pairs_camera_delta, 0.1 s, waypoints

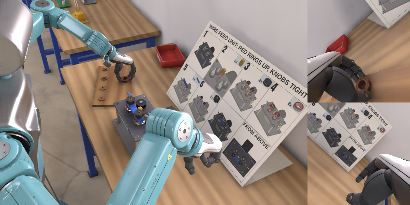R 115 157 716, -1 76 65, 90 -27 34, 18, tips 15 23 124, 15 70 125, 7 44 74. L -124 -108 1271, -2 76 65, -85 33 -41, 30, tips 15 -23 124, 24 -69 125, 6 -68 125. Base. Camera 773, 2 -76 -65

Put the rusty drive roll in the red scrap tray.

R: position x=-1 y=+0 z=-1 rotation rx=+0.6 ry=-0.1 rz=+0.4 grip=+1 thumb thumb_x=+0 thumb_y=+0 thumb_z=+0 index index_x=+0 index_y=+0 index_z=+0 middle middle_x=+0 middle_y=+0 middle_z=+0 | L: position x=+0 y=-2 z=-1 rotation rx=-0.1 ry=+0.4 rz=-0.4 grip=-15 thumb thumb_x=+1 thumb_y=-15 thumb_z=-4 index index_x=-1 index_y=+7 index_z=-1 middle middle_x=+0 middle_y=+8 middle_z=-2 | base forward=+0 left=+0 turn_left=+0.0
